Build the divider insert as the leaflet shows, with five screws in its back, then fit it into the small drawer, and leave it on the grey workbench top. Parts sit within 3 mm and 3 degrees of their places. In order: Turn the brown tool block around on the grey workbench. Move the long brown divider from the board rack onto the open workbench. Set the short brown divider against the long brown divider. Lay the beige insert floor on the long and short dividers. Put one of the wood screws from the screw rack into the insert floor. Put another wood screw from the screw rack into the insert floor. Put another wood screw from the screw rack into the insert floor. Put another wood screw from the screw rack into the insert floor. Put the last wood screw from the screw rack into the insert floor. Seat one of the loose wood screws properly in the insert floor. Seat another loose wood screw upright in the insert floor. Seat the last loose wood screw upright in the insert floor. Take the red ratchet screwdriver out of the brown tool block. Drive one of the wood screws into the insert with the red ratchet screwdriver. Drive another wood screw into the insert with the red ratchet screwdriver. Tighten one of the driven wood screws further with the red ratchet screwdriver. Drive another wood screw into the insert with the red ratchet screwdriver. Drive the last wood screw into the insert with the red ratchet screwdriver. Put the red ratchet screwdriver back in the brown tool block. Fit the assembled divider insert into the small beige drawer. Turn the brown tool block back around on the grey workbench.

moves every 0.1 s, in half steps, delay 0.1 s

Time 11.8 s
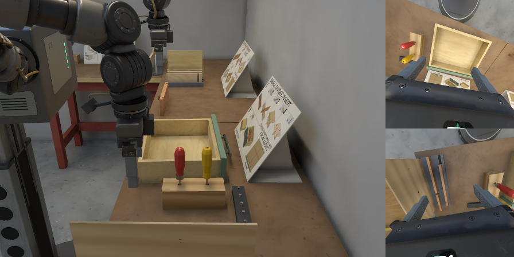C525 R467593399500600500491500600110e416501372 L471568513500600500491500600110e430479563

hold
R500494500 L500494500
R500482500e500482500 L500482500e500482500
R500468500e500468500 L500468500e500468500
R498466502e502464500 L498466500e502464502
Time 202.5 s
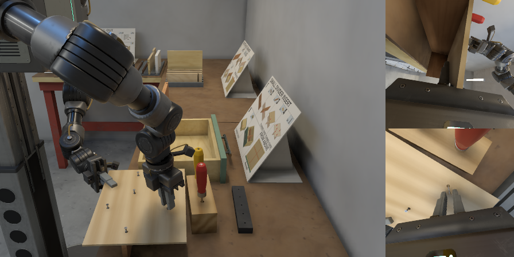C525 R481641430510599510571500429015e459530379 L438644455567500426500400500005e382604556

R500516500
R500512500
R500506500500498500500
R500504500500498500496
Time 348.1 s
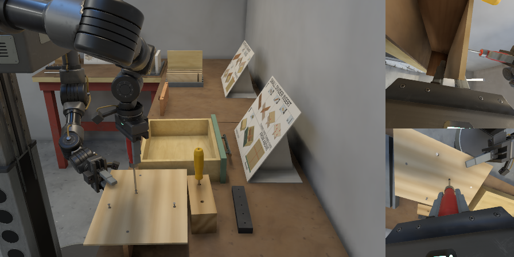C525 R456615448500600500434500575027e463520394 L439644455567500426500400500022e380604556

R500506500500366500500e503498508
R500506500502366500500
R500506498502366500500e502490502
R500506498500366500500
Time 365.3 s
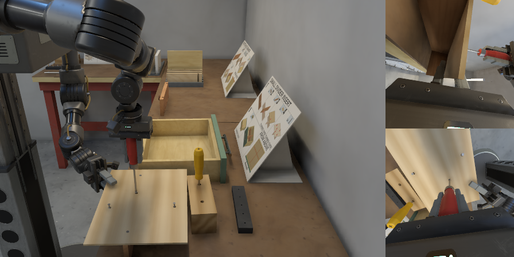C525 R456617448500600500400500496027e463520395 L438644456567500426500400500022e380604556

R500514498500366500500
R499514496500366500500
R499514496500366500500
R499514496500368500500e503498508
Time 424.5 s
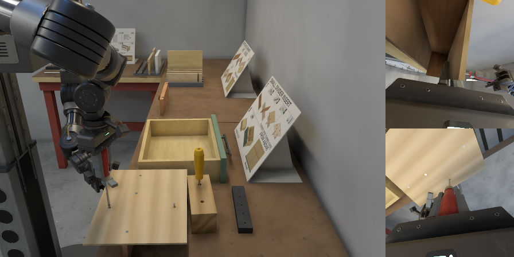C525 R440615431501600500479500402027e453520378 L439644455567500426500400500005e381604556

R502506500500366502500
R502506500500366502500e495504495
R502506500502366502500
R502506500502368500500
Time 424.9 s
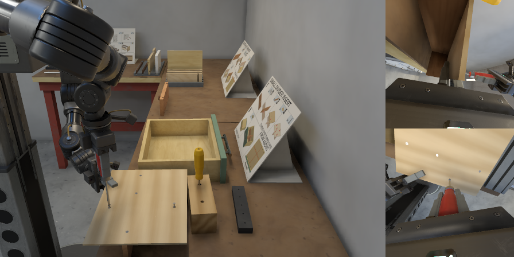C525 R440615431500600499563499423027e452521378 L439644455567500426500400500005e381604556

R502506500502368500500e493506493
R502506502502366500500
R504506501502366500500
R502506502502368502500
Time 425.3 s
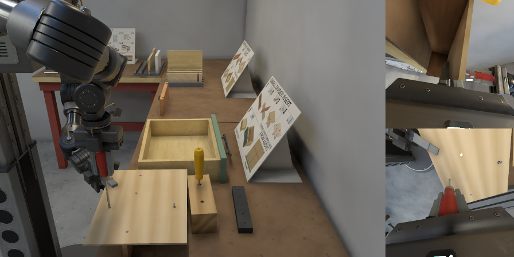C525 R440615431500600500600500501027e452521377 L439644455567500426500400500005e381604556

R502508502502366500500e493508495
R500508502502368500500e498504498
R500508502502368500500
R501510504500376502500
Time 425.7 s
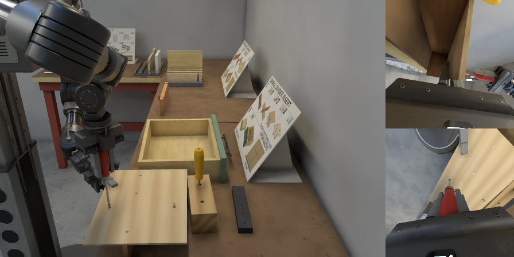C525 R440615431500600500562500578027e451522377 L439644455567500426500400500005e381604556

R500510502502416502500
R500510502502462502500
hold
hold
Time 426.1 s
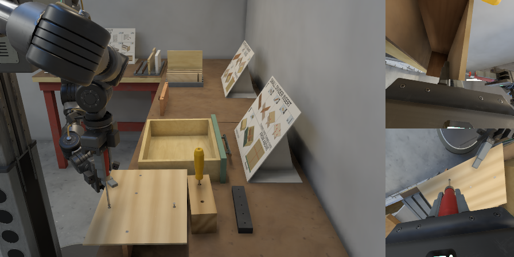C525 R440615431500600499519501598027e451523377 L439644456567500426500400500005e381604556

R500510500502548500500
R500510500502598500500e495506495
R500510498502626500500e495502495
R500512498502628500500e497500494
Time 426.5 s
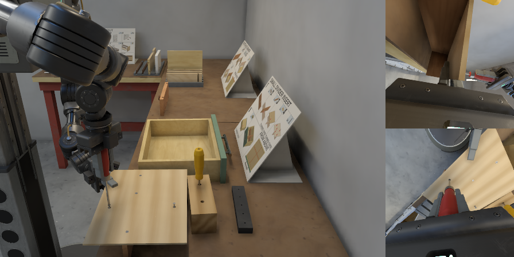C525 R440615431500600499557501582027e451523377 L439644456567500426500400500005e381604556

R500512498502630500500
R500512498502632500500
R500512498502632500500
R500512498502632500500e496506499
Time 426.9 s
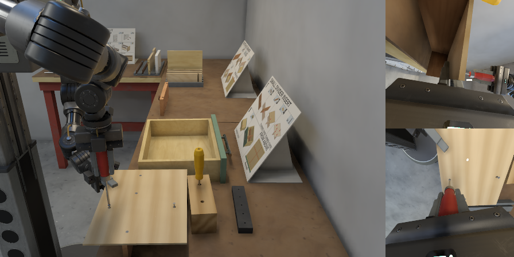C525 R440616431500600500600500497027e451522376 L439644455567500426500400500005e381604556

R500512500500634500500e503506504
R500512500500632500500e505502505
R500512500500630500500
R500512500500632500500
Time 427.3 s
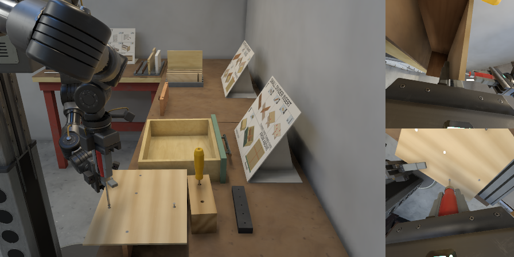C525 R440616431500600500568500427027e452521377 L439644455567500426500400500005e381604556

R500512500500632500500
R500512502500632500500e503508504
R500512502500632500500e503506508
R500512502500630500500e505502505
